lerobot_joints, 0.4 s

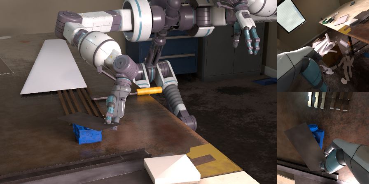R joints -43 120 65 86 56 -57 -113, 925 -587 853, 86 -46 -21, -23 2 -97, 0, tips 22 51 152, 32 67 155, 7 66 154. L joints 133 53 -75 129 70 -93 73, 650 139 1022, 0 0 -100, -100 0 0, 119, tips 21 14 152, 30 -130 154, 6 -130 154. Torso joints 282. Camera 2445 -1016 1469, -90 32 -30, 34 94 0
{"right_j1.pos": -43.3, "right_j2.pos": 120.0, "right_j3.pos": 65.1, "right_j4.pos": 86.0, "right_j5.pos": 55.6, "right_j6.pos": -56.9, "right_j7.pos": -113.2, "right_grip.pos": 0, "right_thumb_x.pos": 22.5, "right_thumb_y.pos": 51.4, "right_thumb_z.pos": 152.4, "right_index_x.pos": 31.6, "right_index_y.pos": 66.5, "right_index_z.pos": 154.9, "right_middle_x.pos": 6.9, "right_middle_y.pos": 66.0, "right_middle_z.pos": 153.6, "left_j1.pos": 132.8, "left_j2.pos": 52.9, "left_j3.pos": -75.1, "left_j4.pos": 128.5, "left_j5.pos": 70.0, "left_j6.pos": -93.4, "left_j7.pos": 72.6, "left_grip.pos": 100, "left_thumb_x.pos": 21.4, "left_thumb_y.pos": 13.5, "left_thumb_z.pos": 151.9, "left_index_x.pos": 29.9, "left_index_y.pos": -129.6, "left_index_z.pos": 153.6, "left_middle_x.pos": 5.8, "left_middle_y.pos": -130.2, "left_middle_z.pos": 154.5, "t1.pos": 281.8}

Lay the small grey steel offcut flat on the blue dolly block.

{"right_j1.pos": -43.4, "right_j2.pos": 120.3, "right_j3.pos": 64.9, "right_j4.pos": 85.5, "right_j5.pos": 55.7, "right_j6.pos": -56.7, "right_j7.pos": -113.5, "right_grip.pos": 0, "right_thumb_x.pos": 25.6, "right_thumb_y.pos": 84.0, "right_thumb_z.pos": 136.0, "right_index_x.pos": 28.1, "right_index_y.pos": 41.5, "right_index_z.pos": 142.8, "right_middle_x.pos": 7.0, "right_middle_y.pos": 55.6, "right_middle_z.pos": 148.3, "left_j1.pos": 132.7, "left_j2.pos": 52.9, "left_j3.pos": -75.0, "left_j4.pos": 128.5, "left_j5.pos": 70.0, "left_j6.pos": -93.4, "left_j7.pos": 72.6, "left_grip.pos": 100, "left_thumb_x.pos": 21.4, "left_thumb_y.pos": 13.5, "left_thumb_z.pos": 151.9, "left_index_x.pos": 29.9, "left_index_y.pos": -129.6, "left_index_z.pos": 153.6, "left_middle_x.pos": 5.8, "left_middle_y.pos": -130.2, "left_middle_z.pos": 154.5, "t1.pos": 281.9}
